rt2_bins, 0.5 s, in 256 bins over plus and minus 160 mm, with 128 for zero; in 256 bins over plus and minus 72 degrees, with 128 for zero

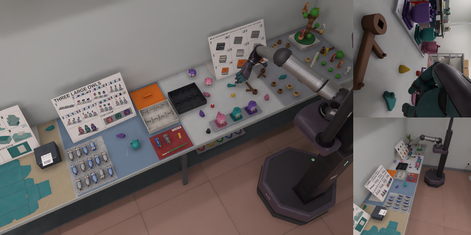R 616 218 60, 35 58 -74, -85 53 2, 9, tips 15 30 124, 15 64 125, 6 43 74, -10 40 66, -21 39 59. Base. Camera -463 1087 1526, 54 -21 -81, -42 -90 -5

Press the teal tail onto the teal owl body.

0 127 128 120 129 127 129 230 128 128 128 128 128 128 128 128 128 128 128 128 128 128 128 128 128 128
